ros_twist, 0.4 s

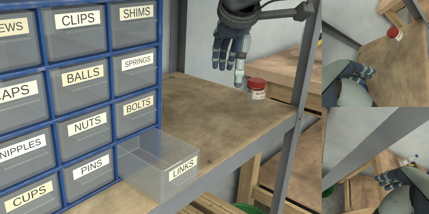R 529 93 222, 0 0 -100, 100 0 0, 81, tips 13 -10 103, 18 89 104, 3 90 105, -11 90 102. L 366 386 157, 0 0 -100, -100 0 0, 81, tips 13 10 103, 18 -89 104, 3 -90 105, -11 -90 102. Camera -204 522 339, 91 -1 -40, 0 -100 1

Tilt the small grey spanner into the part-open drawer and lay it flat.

right_twist: {linear: {x: 0.001, y: -0.001, z: 0.001}, angular: {x: 0.00, y: 0.00, z: 0.00}}
right_gripper: {position: 0.081}
right_thumb: {thumb_x: 0.000, thumb_y: 0.000, thumb_z: 0.000}
right_index: {index_x: 0.000, index_y: 0.000, index_z: 0.000}
right_middle: {middle_x: 0.000, middle_y: 0.000, middle_z: 0.000}
right_ring: {ring_x: 0.000, ring_y: 0.000, ring_z: 0.000}
left_twist: {linear: {x: 0.000, y: -0.001, z: 0.000}, angular: {x: 0.00, y: 0.00, z: 0.00}}
left_gripper: {position: 0.072}
left_thumb: {thumb_x: 0.101, thumb_y: -0.088, thumb_z: -0.012}
left_index: {index_x: 0.005, index_y: -0.037, index_z: -0.019}
left_middle: {middle_x: 0.000, middle_y: -0.038, middle_z: -0.009}
left_ring: {ring_x: -0.001, ring_y: -0.016, ring_z: -0.006}
